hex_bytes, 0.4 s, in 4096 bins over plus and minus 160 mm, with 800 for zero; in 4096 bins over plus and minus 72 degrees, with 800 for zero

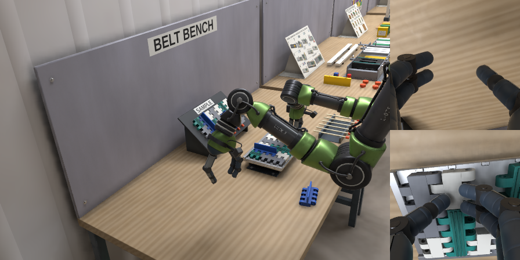R 380 745 1372, 0 100 0, -58 0 -81, 10, tips 0 -14 145, 12 13 146, -12 13 146. L 38 619 915, 0 100 1, -87 0 -50, 50, tips 0 34 146, 12 -33 147, -12 -33 147. Base. Camera 1641, -4 45 89, 100 8 0

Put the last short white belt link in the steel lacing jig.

81583277A8018027DCE6C8007ED8098008008008008008008008008008008008009A5800800800800800800800800800800800800
